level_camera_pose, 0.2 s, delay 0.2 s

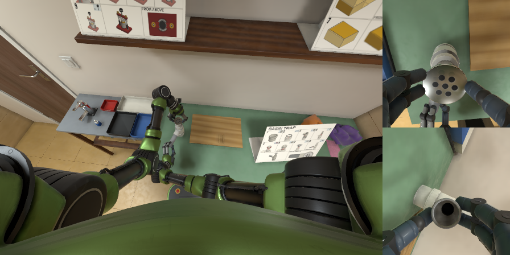R -142 877 317, 5 20 98, -46 -86 20, 24, tips 0 -21 145, 12 20 147, -12 19 146. L -84 758 445, 1 100 -2, 95 -2 -30, 48, tips 0 32 145, 12 -33 146, -12 -34 146. Base. Camera 1764, 0 89 46, 100 0 0
R465719329505520598454414520024t500500500i500500500m500500500 L479689361501600498595498470048t500500500i500500500m500500500 B500500500

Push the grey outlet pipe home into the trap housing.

R466719332504520598454414520009t500511497i500489497m500491497 L479690361501600498595498470033t500484496i500512498m500513498
